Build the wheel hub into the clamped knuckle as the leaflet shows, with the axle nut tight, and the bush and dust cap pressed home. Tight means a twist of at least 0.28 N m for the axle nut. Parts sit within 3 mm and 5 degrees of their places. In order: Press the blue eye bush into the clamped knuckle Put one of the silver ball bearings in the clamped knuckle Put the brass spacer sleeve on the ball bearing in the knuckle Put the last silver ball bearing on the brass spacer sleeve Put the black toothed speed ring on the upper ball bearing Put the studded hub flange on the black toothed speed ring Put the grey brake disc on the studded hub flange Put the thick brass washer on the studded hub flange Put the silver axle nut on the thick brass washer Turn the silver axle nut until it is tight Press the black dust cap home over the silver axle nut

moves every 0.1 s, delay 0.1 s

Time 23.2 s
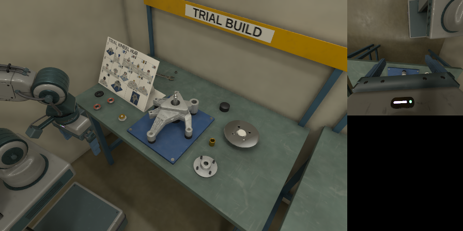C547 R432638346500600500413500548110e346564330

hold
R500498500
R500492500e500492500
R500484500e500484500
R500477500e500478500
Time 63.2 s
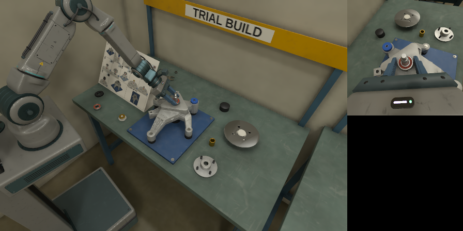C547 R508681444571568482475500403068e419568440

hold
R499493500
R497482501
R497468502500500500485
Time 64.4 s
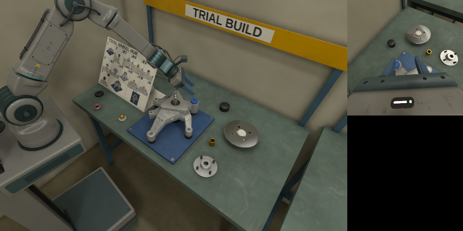C547 R535663440571571503506498400053e429563422

R537505467500483501500e542506435
R532509467501484501500e540510428
R525518468501484501500e538518424
R518527468500483502500
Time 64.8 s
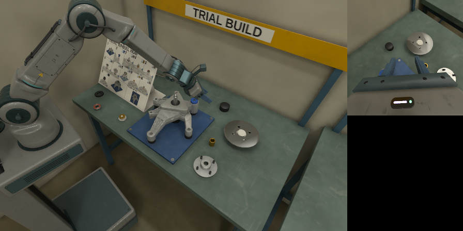C547 R547666428567572516526498403053e445567396

R512534468500482502500
R507540469501481501500
R503546471501482501500e521544434
R499549472501483501500e517544451
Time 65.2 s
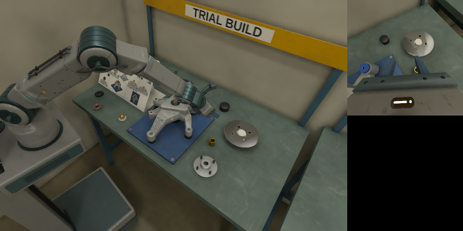C547 R551684413558574533551498414053e455582369

R497548476500484502500e513542465
R497545477500485501500e511540474
R498535480500488501500e508532483
R498525486500491501500
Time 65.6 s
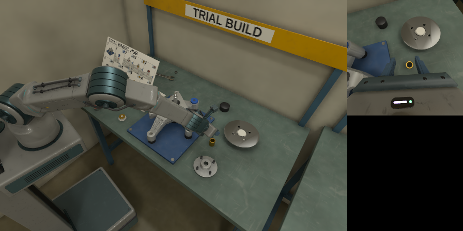C547 R550700404550575543566500425053e460597358

R499512493
hold
R500500500
hold
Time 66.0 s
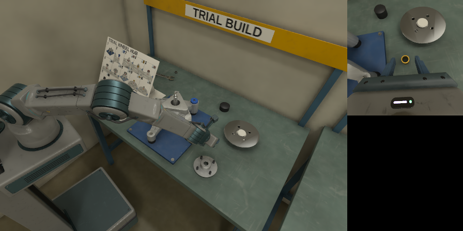C547 R550705402546576546570500429053e461600357

hold
hold
R502509503
R505517505
R506522506
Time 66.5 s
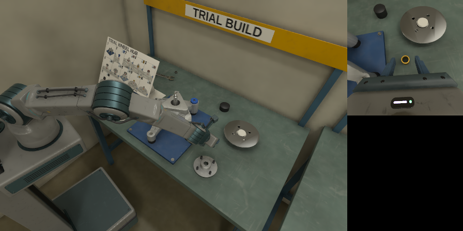C547 R551708403546576546570500429053e462603358

R506518505
R504513504
R503508503
hold
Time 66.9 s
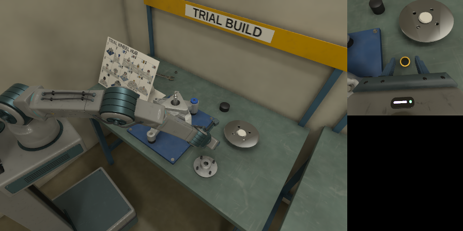C547 R553714405546576546571500429053e463609360

hold
hold
R500500500500500500460
R500500500500500500460
R500500500500500500460
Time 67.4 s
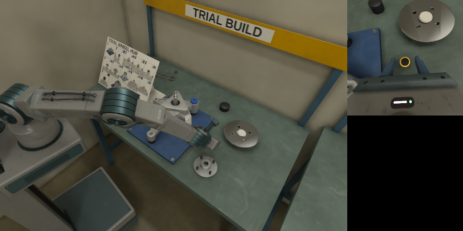C547 R553714405546576546570500429032e464609360

R500500500500500500490
R500493500500500500490
R500481501500500500490
R496466503500501500500
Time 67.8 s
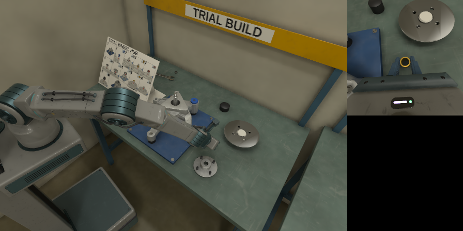C547 R553713405546576546570500429028e463606361

R490455506500504500500
R486448509500506500500
R483447511500507500500
R481448512500508500500
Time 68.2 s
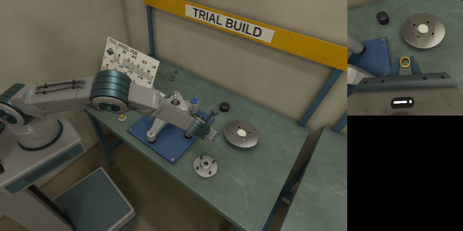C547 R549694407549575543566500425028e457587362

R479448513500509500500
R477449514500510500500
R475451516500510501500
R471457518500510501500
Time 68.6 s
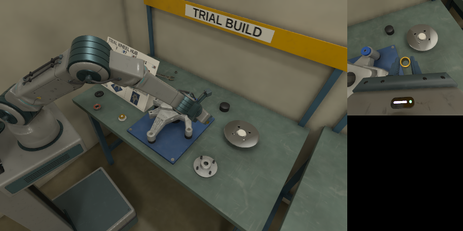C547 R540673413555575536555500417028e446567369

R465463522500509500500
R459474525499509500500
R455486528499509500500e475476514
R453496531500509500500e481484510
